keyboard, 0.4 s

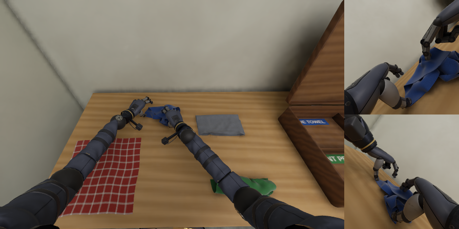R -30 631 501, -27 79 55, -34 -62 71, 67, tips 16 7 125, 24 89 125, 6 89 125, -10 40 66, -21 39 59. L -149 632 577, 30 79 54, -38 62 -69, 67, tips 15 -7 124, 23 -89 126, 6 -89 125, -10 -41 66, -22 -39 59. Base. Head 0 50. Camera 671, 0 77 64, 100 0 0

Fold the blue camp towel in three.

R> d20 r1 s15 z8 thumb 0 -2 0 L> a2 s27 z8 thumb 0 1 0
